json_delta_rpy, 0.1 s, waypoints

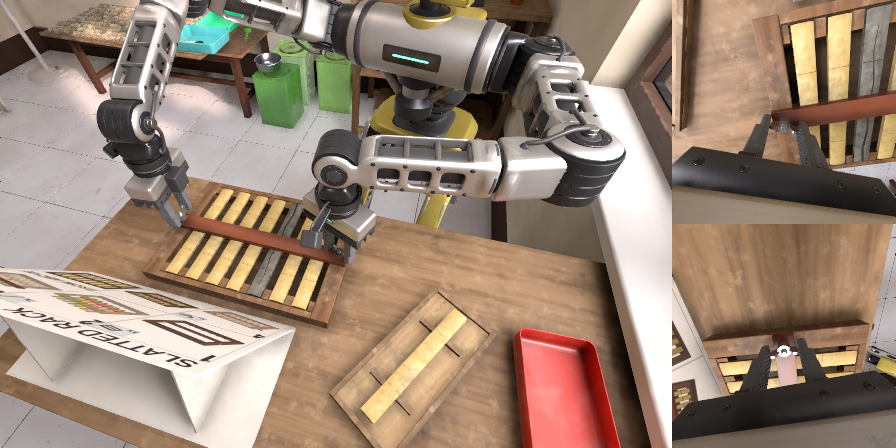R 530 -294 58, 0 0 -100, -94 -34 0, 37. L 456 30 60, 0 0 -100, -18 -98 0, 37. Base. Camera 754 202 553, -54 -32 -77, -49 87 -2

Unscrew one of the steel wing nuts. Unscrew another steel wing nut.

{"right": {"position": {"x": -0.3, "y": 0.4, "z": -0.1}, "rotation": {"roll": -0.1, "pitch": 0.0, "yaw": 0.5}, "grip": 0.31}, "left": {"position": {"x": -0.5, "y": 0.5, "z": -0.2}, "rotation": {"roll": 0.1, "pitch": 0.0, "yaw": 0.3}, "grip": 0.31}, "base": {"forward": 0.2, "left": 0.0, "turn_left": 0.0}}
